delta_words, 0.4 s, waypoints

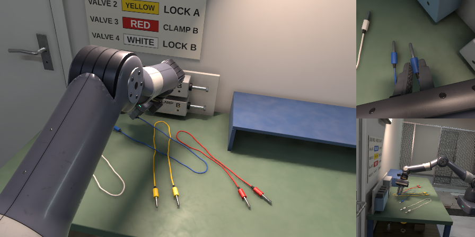R -115 498 749, -50 82 30, 49 -2 87, 14. Base. Camera 555, 3 56 83, 100 -6 0

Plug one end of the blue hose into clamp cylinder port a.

R right 5 up 10 near 6 tipnear 1 ccw 1 close 13 B500500500
